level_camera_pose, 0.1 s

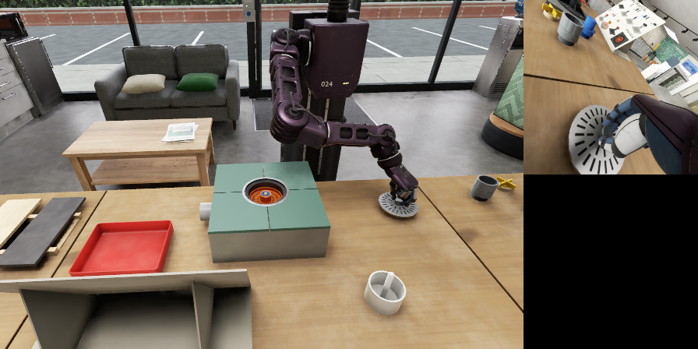R 402 542 645, 0 100 0, 72 0 -70, 14, tips 13 26 104, 20 52 105, 5 53 105, -9 36 46, -18 35 42. Base. Camera 567, -1 57 82, 100 1 0
R600636411500600500572500430014t500500500i500500500m500500500r500500500l500500500 B500500500

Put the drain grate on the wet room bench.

R600636411500600500572500430000t502521492i498489496m500489495r500499500
